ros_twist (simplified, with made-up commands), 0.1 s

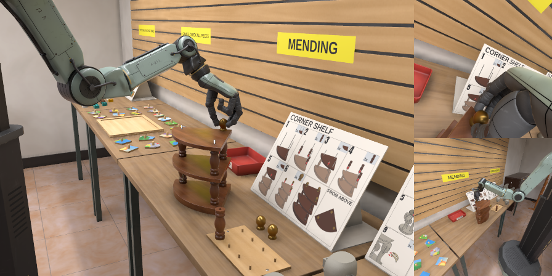R 512 -444 251, 0 0 -100, 11 -99 0, 19, tips 20 36 148, 31 75 150, 7 75 149, -14 52 67. Base. Camera -750 -599 576, 95 16 -29, 16 -99 0

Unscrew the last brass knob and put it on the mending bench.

twist: {linear: {x: -0.001, y: 0.000, z: 0.004}, angular: {x: -0.01, y: 0.02, z: 0.71}}
gripper: {position: 0.004}
thumb: {thumb_x: 0.005, thumb_y: 0.015, thumb_z: -0.001}
index: {index_x: 0.000, index_y: 0.000, index_z: 0.000}
middle: {middle_x: 0.000, middle_y: 0.000, middle_z: 0.000}
ring: {ring_x: 0.000, ring_y: 0.000, ring_z: 0.000}
cmd_vel: {linear: {x: 0.000, y: 0.000}, angular: {z: 0.00}}
